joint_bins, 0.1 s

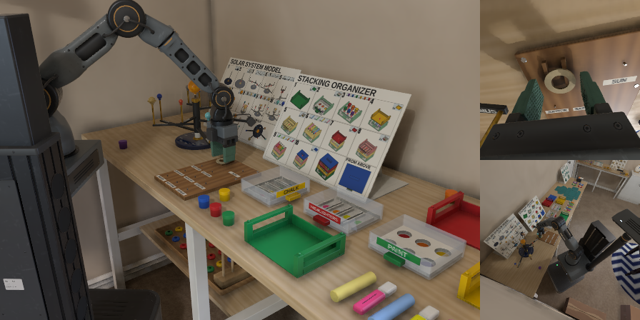R joints 72 47 93 0 41 -21, 215 -475 802, 0 0 -100, -78 -63 0, 56. Torso joints 469. Base. Camera -1048 -607 1285, 93 6 -37, 5 -100 -2

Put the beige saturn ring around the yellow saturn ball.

128 128 129 128 127 128 152 128 128 128 128
